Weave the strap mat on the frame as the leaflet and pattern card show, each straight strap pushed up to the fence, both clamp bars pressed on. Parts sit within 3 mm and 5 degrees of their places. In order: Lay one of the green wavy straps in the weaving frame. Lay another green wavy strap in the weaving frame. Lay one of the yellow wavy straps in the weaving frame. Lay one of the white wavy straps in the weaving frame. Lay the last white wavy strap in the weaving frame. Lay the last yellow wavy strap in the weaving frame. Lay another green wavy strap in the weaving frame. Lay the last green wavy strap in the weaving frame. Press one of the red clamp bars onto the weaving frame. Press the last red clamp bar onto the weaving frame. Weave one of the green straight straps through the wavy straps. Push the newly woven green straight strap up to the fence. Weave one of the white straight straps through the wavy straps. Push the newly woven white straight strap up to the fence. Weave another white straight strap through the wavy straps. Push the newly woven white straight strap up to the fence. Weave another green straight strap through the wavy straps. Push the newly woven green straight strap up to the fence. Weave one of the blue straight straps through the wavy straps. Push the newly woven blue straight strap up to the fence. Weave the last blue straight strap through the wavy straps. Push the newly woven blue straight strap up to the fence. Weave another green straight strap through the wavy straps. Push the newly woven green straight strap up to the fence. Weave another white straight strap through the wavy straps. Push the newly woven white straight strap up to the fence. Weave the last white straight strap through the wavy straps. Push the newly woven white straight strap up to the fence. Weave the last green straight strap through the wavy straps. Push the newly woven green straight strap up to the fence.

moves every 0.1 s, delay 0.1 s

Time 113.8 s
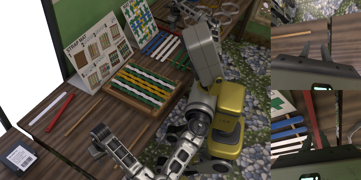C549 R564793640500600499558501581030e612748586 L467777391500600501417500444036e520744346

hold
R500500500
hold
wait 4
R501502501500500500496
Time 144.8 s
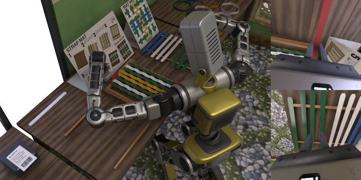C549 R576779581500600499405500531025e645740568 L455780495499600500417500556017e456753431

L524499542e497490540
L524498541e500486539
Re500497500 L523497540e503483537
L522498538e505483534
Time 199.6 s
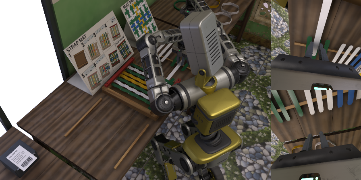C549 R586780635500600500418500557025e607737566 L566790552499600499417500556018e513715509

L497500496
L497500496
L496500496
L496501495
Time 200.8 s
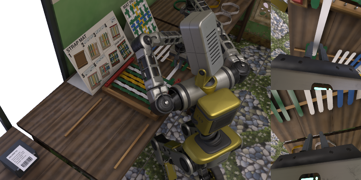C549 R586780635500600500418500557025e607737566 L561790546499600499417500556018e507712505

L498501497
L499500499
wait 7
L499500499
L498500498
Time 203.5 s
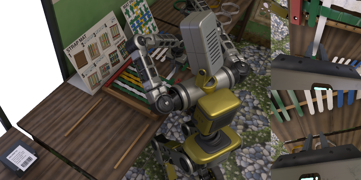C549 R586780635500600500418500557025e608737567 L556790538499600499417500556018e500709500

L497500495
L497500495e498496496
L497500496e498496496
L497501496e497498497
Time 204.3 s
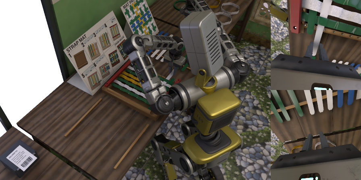C549 R586780635500600500418500557025e608737567 L553790533499600499417500556018e497707497

L497500495
L497500495
L497500495
L498500496
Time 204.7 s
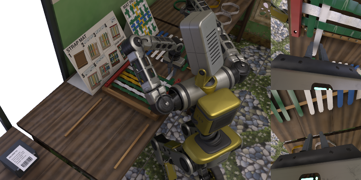C549 R586780635500600500418500557025e608737567 L551790531499600499417500556018e496707496

hold
hold
hold
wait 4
L500500500500500500514
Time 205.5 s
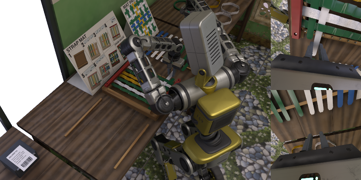C549 R586780635500600500418500557025e608737567 L551790530499600499417500556018e495706495

L500500500500500500506
hold
L503501506
L508502514
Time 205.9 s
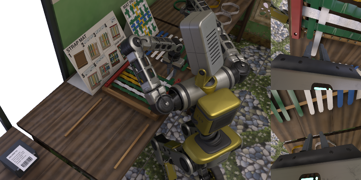C549 R586780635500600500418500557025e608737567 L551790530499600499417500556024e495706495

L512502520
L514502521e517506513
Re500500500 L514502520e518505512
L513501520
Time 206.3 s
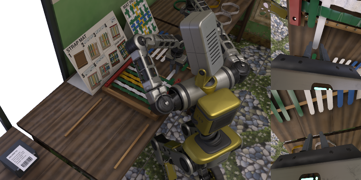C549 R586780635500600500417500556025e607737566 L556791539499600499417500556024e500709500

L509501514
L504501505
hold
hold
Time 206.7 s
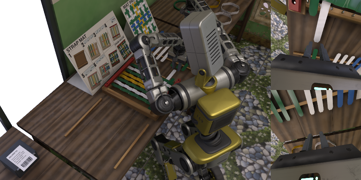C549 R586780635500600500418500557025e608737567 L559791543499600499417500556024e505711504

L500500500500500500476
hold
hold
hold
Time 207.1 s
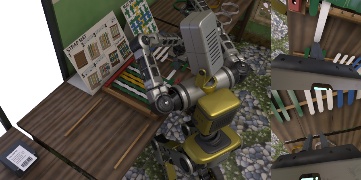C549 R586780635500600500418500557025e608737567 L559791543499600499417500556000e505711504

hold
L499499499
L497499498
L496499497
L496499496
L496499495
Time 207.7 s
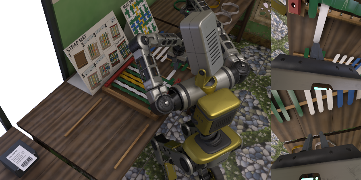C549 R586780635500600500418500557025e608737567 L558791542499600499417500556000e504711503

L497499495
L497499495
L496500495
L496500495
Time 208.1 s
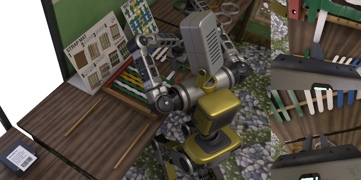C549 R586780635500600500418500557025e608737567 L557791540499600499417500556000e502710502

L497501495
L497501495
L497501495
L497500496
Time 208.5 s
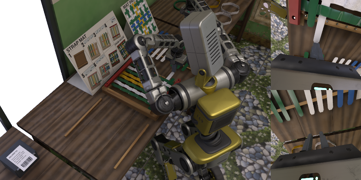C549 R586780635500600500418500557025e608737567 L555791538499600499417500556000e500709501

L497500496
L497500496
L498501496
L498500495
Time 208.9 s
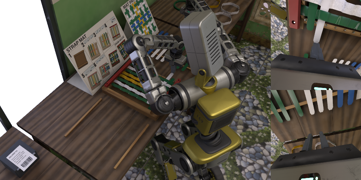C549 R586780635500600500418500557025e608737567 L554791536499600499417500556000e499709500

L497500495
L496500495e497496495
Re501500500 L496500495
L497499495
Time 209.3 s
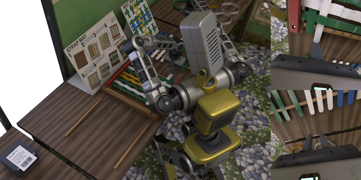C549 R586780635500600500417500556025e607737566 L553791534499600499417500556000e498708498

L497499495
L497500495
L497500496
L497500495
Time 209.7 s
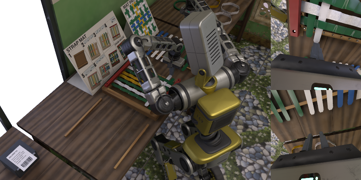C549 R586780635500600500418500557025e608737567 L551791532499600499417500556000e496707497

L497500495
L498499496
L498499498
L499500498
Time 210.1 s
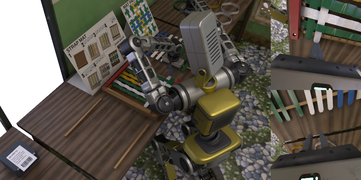C549 R586780635500600500418500557025e608737567 L550791530499600499417500556000e495707495

L499500498
L499500499
L499500499
L499500498
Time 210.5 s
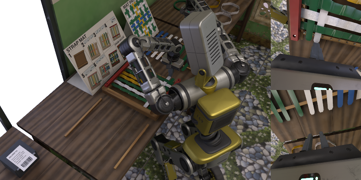C549 R586780635500600500418500557025e608737567 L550791529499600499417500556000e494707495

hold
L499499499
L499500498
L499500497
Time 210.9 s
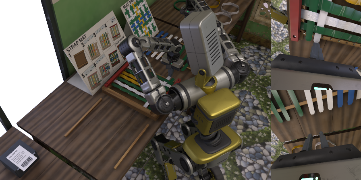C549 R586780635500600500418500557025e608737567 L549790529499600499417500556000e494706494

L500500500
hold
hold
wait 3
L504497506
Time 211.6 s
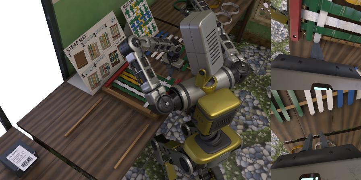C549 R586780635500600500418500557025e608737567 L550790529499600499417500556000e494706494

L506492512
L498483511
L485476506501500499500
L472474500
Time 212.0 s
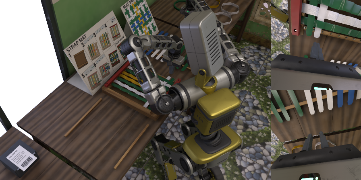C549 R586780635500600500418500557025e608737567 L550787533499600499417500556000e495706495

L464476494501499500540e474494471
L458484489500499500540e471496467
L454492485500500500538e469503466
L452497485e469508466
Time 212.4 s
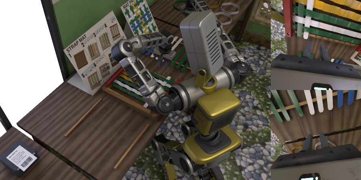C549 R586780635500600500417500556025e608737567 L536777530500600500417500556040e484705483

L452499486e472510466
L453499485
L453500484
L453500482
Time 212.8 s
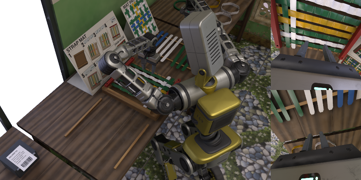C549 R586780635500600500418500557025e608737567 L515776524501600501417500556050e471709467

L454499479e483515461
L455499478e486515461
L456499478e488518462
L456500476
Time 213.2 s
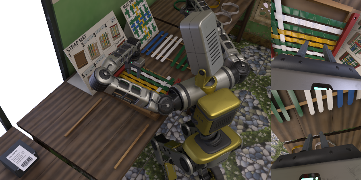C549 R586780635500600500418500557025e608737567 L497776516501600501417500556050e462717450

L457500473
L460500470
L463501468
L465501467
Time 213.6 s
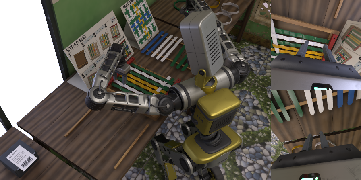C549 R586780635500600500417500557025e608737567 L479776505501600501417500556050e459728433

L467500465
L468500463
L468501463
L467502462
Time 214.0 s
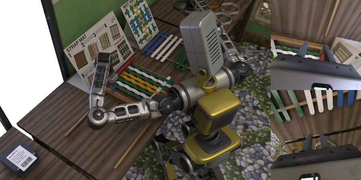C549 R586780635500600500418500557025e608737567 L464776490501600501417500556050e460742418

L468502463
L474502469e511515482
L481500477e508503485
Re499500500 L484499481e507498487
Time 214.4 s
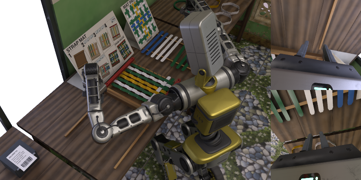C549 R586780634500600500418500557025e608737567 L450777472501600501417500556050e464754409

L485498482e506498489
L483499479e507499488
L480499474e509499486
L480500474e509499487
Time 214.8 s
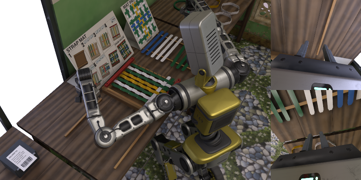C549 R586780635500600500417500556025e608737567 L443777463501600500417500556050e467753403

Re498500499 L483501480
L488501487
hold
hold
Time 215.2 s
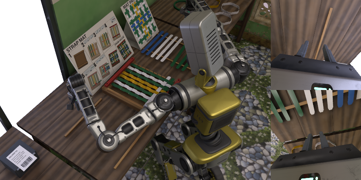C549 R586780635500600500418500557025e608737567 L435777454500600501417500556050e470753399

hold
L500500500
R501500500
R503500500e510501503 B500500501
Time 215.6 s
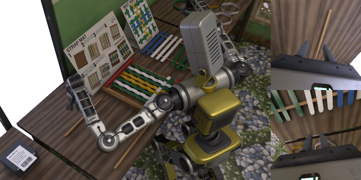C549 R586780635500600500417500557025e608737567 L435777454500600500417500556050e470753399

Re511501503 L500500498 B500500503
R502500500500501500500 L500500497500499500500 B500500506
R503500500 L500500496 B500500508
R506500500500501500500 L500500495500499500500e503497496 B500500509
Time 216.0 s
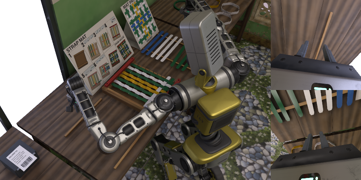C549 R585780635500600500417500556025e610737568 L435777451500600500416500554050e471754398

R509500500 L501500496 B500500510
R511500499500502500500 L501500496 B500500512
R512501499 L500500496500499500500 B500500514
R514500500500502500500 L500500496 B500500516
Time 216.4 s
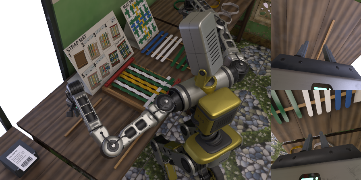C549 R583780635500600500417500555025e614738570 L436777444500600500414500551050e474753393

R516500500500503500500 L500500496 B500500517
R518500500500503500500 L500500497500499500500 B500500518
R521500500500504500500 L500500497 B500500519
R522500500500504500500 L501500497 B500500520
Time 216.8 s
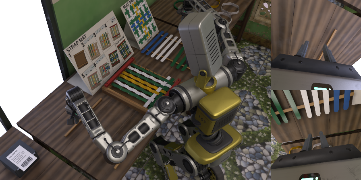C549 R581780635500600500416500554025e617738573 L437777435500600500410500545050e479753386

R523500500500504500500 L501500497 B500500521
R524500500500504500500 L500500498 B500500522
R525500500500504500500 L500500498500499500500 B500500523
R526499500499504500500 L501500498 B500500524
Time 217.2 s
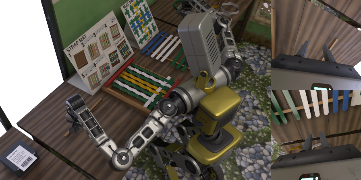C549 R580780635500600500416500554025e620739576 L439777425500600500408500538050e484754379

R527499500499504500500 L501500498 B500500524
R527500500500504500500 B500500524
R529501499500505500500 B500500524
R529500500500505500500 L500500499 B500500524
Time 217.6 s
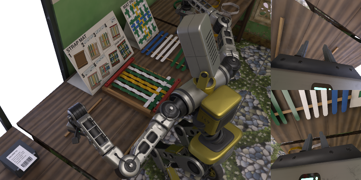C549 R579780635500600500415500553025e622740579 L442777413500600500405500531050e491754372

R529500500500505500500 B500500524
R529500500500505500500 L500500500 B500500524
R529500500500504500500 B500500523
R528500500500504500500 L500500501 B500500522
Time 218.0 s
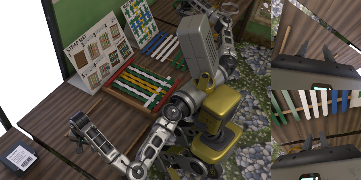C549 R579780634500600500415500553025e624741581 L446777403500600500403500524050e497754365

R528500500500505500500 L499500502 B500500522
R527500500500505500500 B500500521
R526500500500504500500 L499500501 B500500520
R525500500499504500500 L499500502500501500500 B500500519
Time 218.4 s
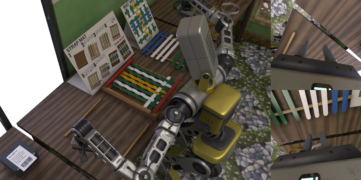C549 R579780634500600500415500553025e626742582 L450777395500600500402500517050e503754360

R524500500499504500500 L499500503 B500500518
R523500500500504500500 L499500503 B500500516
R522500500500504500500 L499500503 B500500514
R520500501500503500500 L498500503500501500500 B500500513
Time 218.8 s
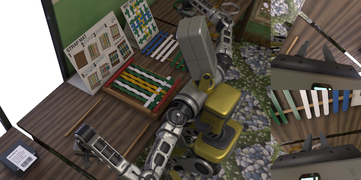C549 R581780634499600500416500554025e627743582 L453777389500600500401500513050e508753356

R517500501500502500500 L498500503 B500500512
R515500500500502500500 L498500503 B500500510
R514500500500503500500 L498500503500501500500 B500500508
R512500500 L498500504 B500500506
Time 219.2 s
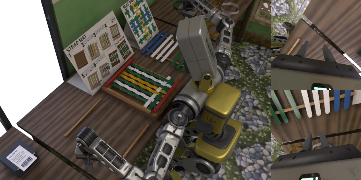C549 R582780635499600500416500554025e628744582 L454777386500600500401500511050e511753354

R510500500500502500500 L498500504 B500500504
R508500500 L498500504500501500500
R506500500500501500500 L498500504
R505500500 L498500503
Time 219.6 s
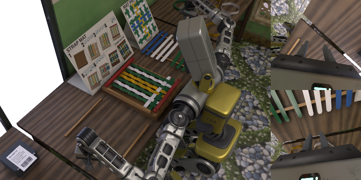C549 R584780635499600500417500556025e630745582 L454777386500600500401500511050e511753353

hold
L500500501
hold
R500500500
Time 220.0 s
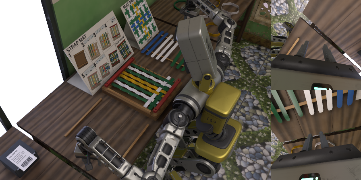C549 R585780635499600500417500556025e631745582 L454777387500600500401500511050e510752354

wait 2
R497503495
R493507490
R490510485
R488511482
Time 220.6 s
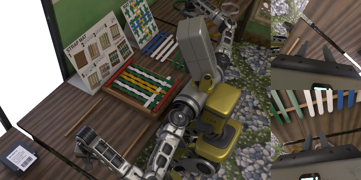C549 R584781633499600500417500556025e632745581 L454777387500600500401500511050e510752354

R486514479
R484517477
R487519481
R490519487
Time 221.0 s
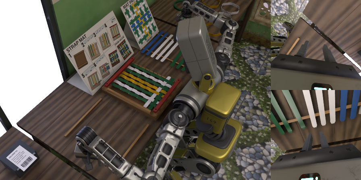C549 R578788624500600500417500556025e635747580 L454777387500600500401500511050e510752354

R493517491
R495514494
R497508497
hold
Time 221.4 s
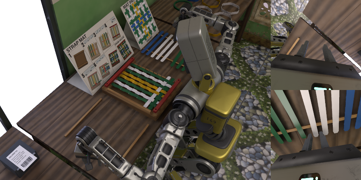C549 R575795619500600500417500556025e635748580 L454777387500600500401500511050e510752354

hold
hold
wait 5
R501501500500500499500
R501501499
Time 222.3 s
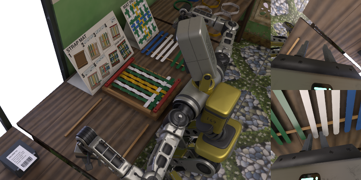C549 R574796619499600500417500556025e635748580 L454777387500600500401500511050e510752354

R501503499
R501504499
R501504499
R500504499
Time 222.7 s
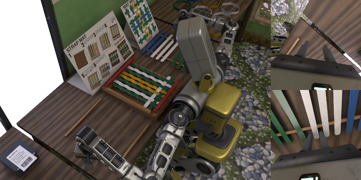C549 R575797619500600500417500556025e636748580 L454777387500600500401500511050e510752354

hold
R500502500
hold
R500501500
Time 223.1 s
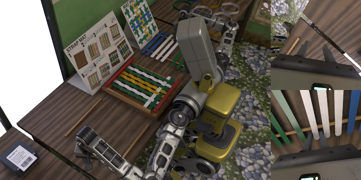C549 R575798618500600500417500556025e636748580 L454777387500600500401500511050e510752354

hold
hold
R500500500500500500489
hold
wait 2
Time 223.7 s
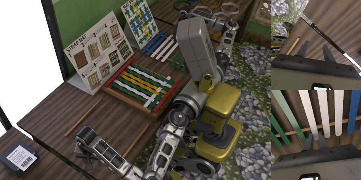C549 R575798618500600500417500556018e636748580 L454777387500600500401500511050e510752354

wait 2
R500493500
R501486499
R503481493
R505481485
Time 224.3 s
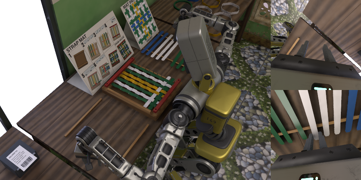C549 R575794618500600500417500556018e636748580 L454777387500600500401500511050e510752354

R508486474
R510493466
R511497463
R510498462
